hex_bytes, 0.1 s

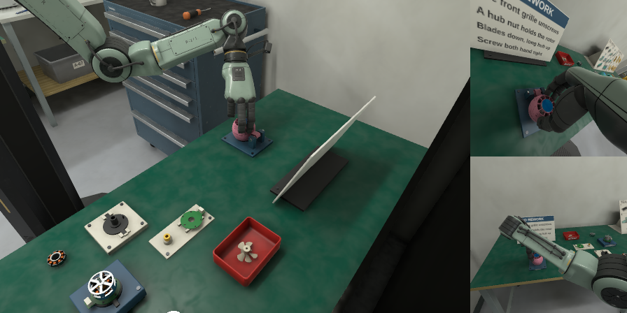R 29 500 732, 0 100 0, 8 0 -100, 54, tips 19 18 149, 30 92 150, 8 91 150, -13 52 67. Base. Camera 569, 0 66 75, 100 -1 0

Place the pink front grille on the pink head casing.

7F97FA7F78038027E985480B7EE7FE800800800800800800800800800800800800
